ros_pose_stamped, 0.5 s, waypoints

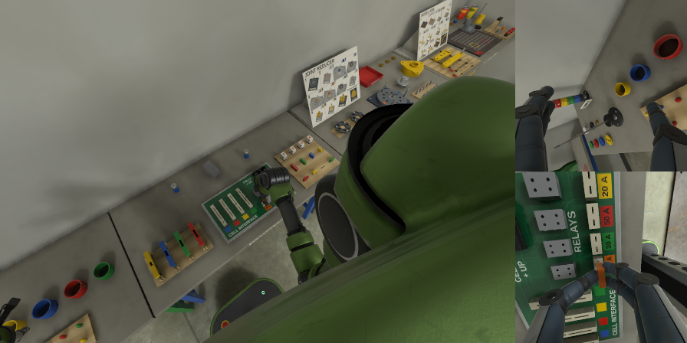R 398 -319 64, -12 -1 -99, -99 -1 12, 2, tips 0 -10 144, 12 10 146, -12 9 146. L 473 511 248, 63 47 -62, -50 -37 -78, 126, tips 0 75 145, 12 -74 147, -12 -74 147. Base. Head -37 57. Camera 88 -41 927, 43 -33 -84, -60 -80 0
right_pose: {position: {x: 0.3981, y: -0.3190, z: 0.0641}, orientation: {x: 0.710, y: -0.702, z: -0.039, w: 0.043}}
right_gripper: {position: 0.0024}
right_thumb: {thumb_x: 0.0000, thumb_y: -0.0100, thumb_z: 0.1440}
right_index: {index_x: 0.0115, index_y: 0.0095, index_z: 0.1462}
right_middle: {middle_x: -0.0115, middle_y: 0.0095, middle_z: 0.1462}
left_pose: {position: {x: 0.4729, y: 0.5113, z: 0.2478}, orientation: {x: -0.805, y: 0.404, z: -0.194, w: 0.388}}
left_gripper: {position: 0.1261}
left_thumb: {thumb_x: 0.0000, thumb_y: 0.0752, thumb_z: 0.1454}
left_index: {index_x: 0.0115, index_y: -0.0741, index_z: 0.1465}
left_middle: {middle_x: -0.0115, middle_y: -0.0741, middle_z: 0.1465}
base: {forward: 0.0000, left: 0.0000, turn_left: 0.000}
head: {pan: -0.648, tilt: 0.999}

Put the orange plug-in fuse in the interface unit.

right_pose: {position: {x: 0.3989, y: -0.3185, z: 0.0565}, orientation: {x: 0.710, y: -0.702, z: -0.039, w: 0.043}}
right_gripper: {position: 0.0000}
right_thumb: {thumb_x: 0.0000, thumb_y: 0.0140, thumb_z: 0.1310}
right_index: {index_x: 0.0115, index_y: -0.0129, index_z: 0.1348}
right_middle: {middle_x: -0.0115, middle_y: -0.0129, middle_z: 0.1348}
head: {pan: -0.645, tilt: 1.000}
